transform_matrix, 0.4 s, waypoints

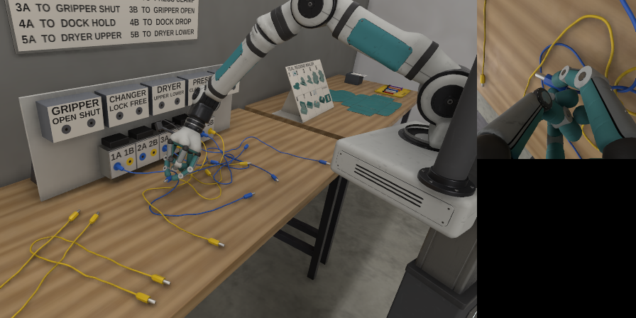R 555 425 85, -18 54 -82, -19 -84 -51, 29, tips 0 29 99, 8 -6 144, 16 22 108, -9 7 145, 14 5 119. Base. Camera -252 791 593, 71 -54 -45, -57 -82 9
matrix: 0.965 -0.191 -0.177 0.555 -0.067 -0.838 0.542 0.425 -0.252 -0.511 -0.822 0.085; gripper: 0.029; thumb: 0.000 0.029 0.099; index: 0.008 -0.006 0.144; middle: 0.016 0.022 0.108; ring: -0.009 0.007 0.145; little: 0.014 0.005 0.119
base: 0.000 0.000 0.000

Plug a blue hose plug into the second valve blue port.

matrix: 0.811 -0.560 0.166 0.584 -0.549 -0.634 0.544 0.423 -0.199 -0.532 -0.823 0.094; gripper: 0.025; thumb: 0.000 0.028 0.100; index: -0.005 0.004 0.133; ring: 0.004 -0.006 0.133; little: 0.016 0.005 0.116
